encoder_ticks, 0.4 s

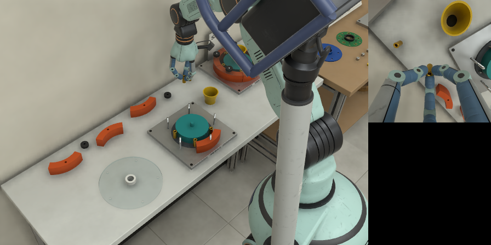R joints 21 36 88 3 49 -130, 510 -196 934, 0 0 -100, -30 95 0, 8, tips 0 -12 147, 11 7 146, -10 6 147. Torso joints 288. Base. Camera -211 755 1932, 42 -55 -72, -79 -61 1
2283,2457,3054,2087,2605,565,8,0,-12,147,11,7,146,-10,6,147,288,0,0,2048

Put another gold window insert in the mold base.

2274,2345,3247,2108,2530,605,0,0,-7,144,5,2,143,-4,2,143,288,0,0,2048
